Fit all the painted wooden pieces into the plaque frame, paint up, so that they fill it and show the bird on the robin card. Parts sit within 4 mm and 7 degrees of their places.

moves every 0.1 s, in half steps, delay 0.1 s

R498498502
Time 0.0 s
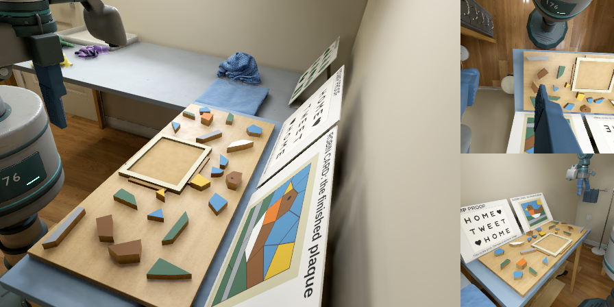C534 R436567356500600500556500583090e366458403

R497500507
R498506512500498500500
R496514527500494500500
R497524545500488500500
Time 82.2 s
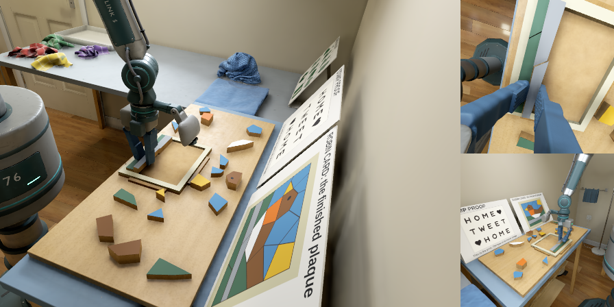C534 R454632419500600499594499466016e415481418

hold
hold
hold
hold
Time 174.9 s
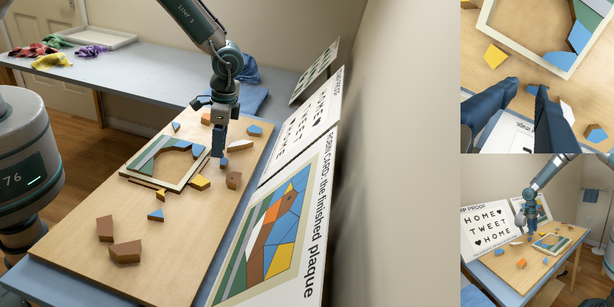C534 R503623428500600500518500598034e430497421

R512496498500570500500
R512496498500570500500
R512496498500568498500
R510496499500566498500
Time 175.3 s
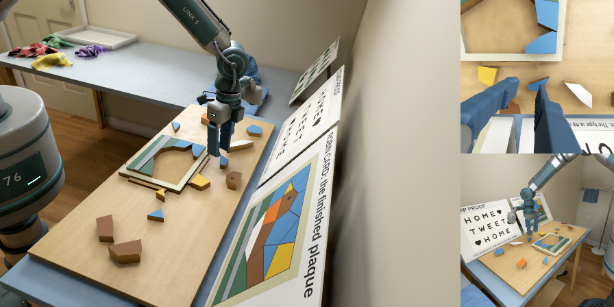C534 R507623427500600500569500573034e432499421

R510496499500564500500
R510496499500562500500
R508496501500554498500
R508496501500548498500
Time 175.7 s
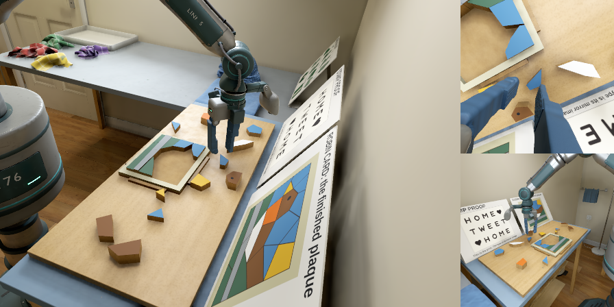C534 R509623427499600500594501534034e433501421

R506496501500540500500
R506498499500532500500
R502500500500522498500
R500504500500516498500
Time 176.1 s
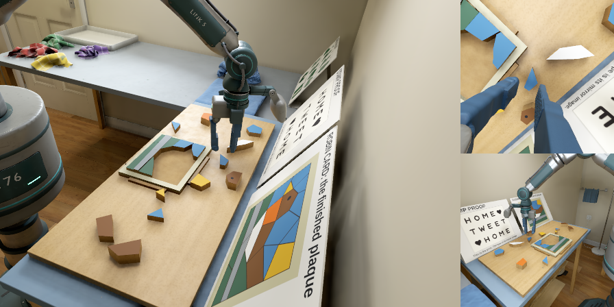C534 R511623428500600500600500507034e434502421

R500516500500510500500
R500526500500506500500
R498528500
R496520501
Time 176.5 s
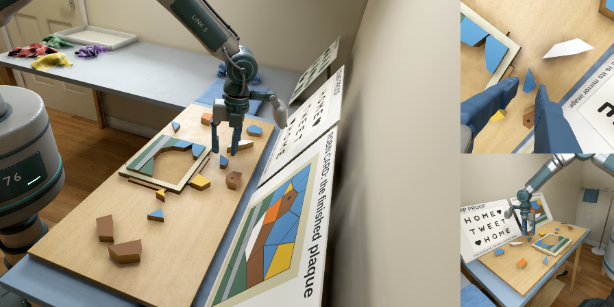C534 R512627428500600500600500500034e436505422

R496510499
R498502498
hold
hold
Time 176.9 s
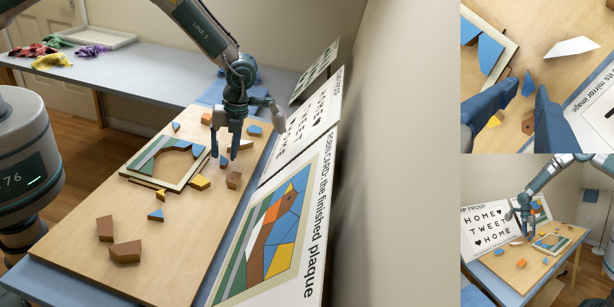C534 R512630428500600500600500500034e436506422

hold
R496498501
R496502499
R496506499500498500500
R498508498
R500508498
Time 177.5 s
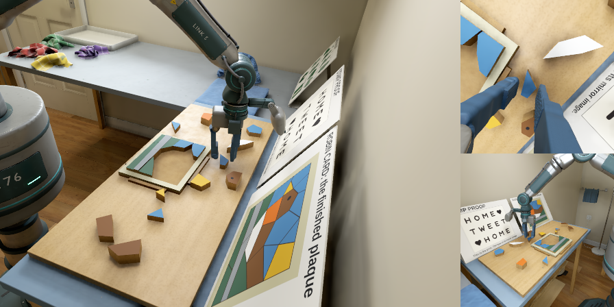C534 R511631427500600500600500501034e437507422

R498510498
R498510500
R496510501
R496508501
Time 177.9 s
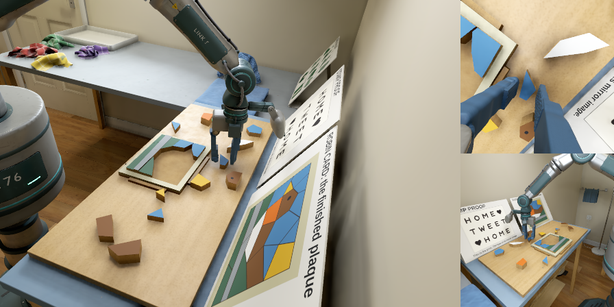C534 R512633427500600500600500501034e437509422

R496506501
R498504500
R498504498
hold
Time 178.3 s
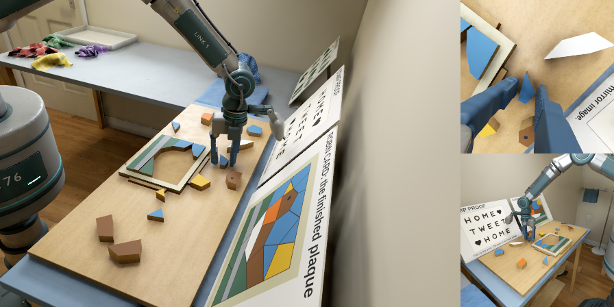C534 R512636428500600500600500501034e438510422

hold
R496498501500500500488
hold
hold
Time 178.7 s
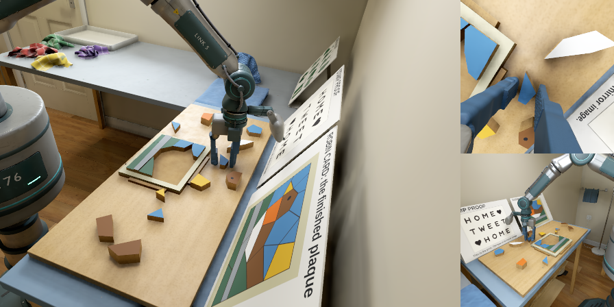C534 R511636428500600500600500501034e438510422

R498496498
hold
hold
R498496500500500500497
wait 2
R498484498
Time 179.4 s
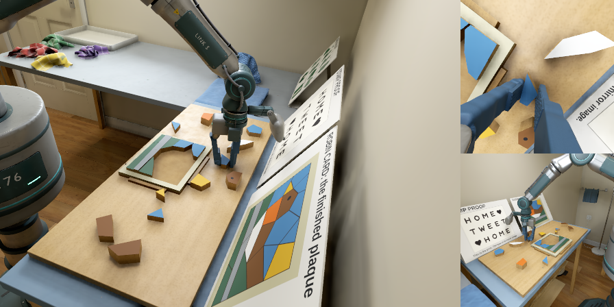C534 R512636428500600500600500501025e438510422

R497472496
R497456496
R498450498
R496454501500498500500
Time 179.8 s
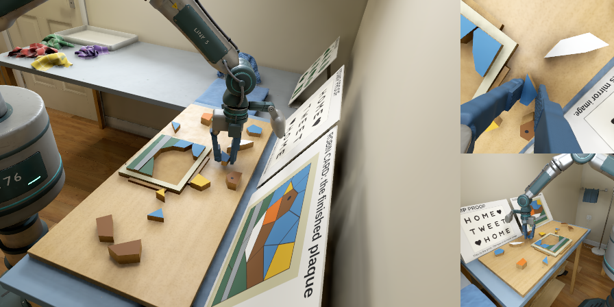C534 R512630427500600500600500501025e436506421

R494466501500496500500
R492480499500492500500
R492490499500486500500
R488496498500480500500
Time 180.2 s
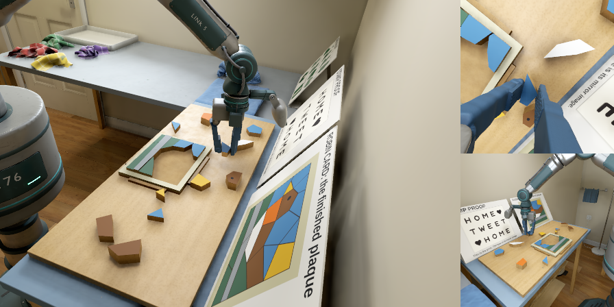C534 R511624427500600500600500506025e434503421

R486498498500474500500
R484498498500468500500
R481498497500462500500
R479496497502456500500
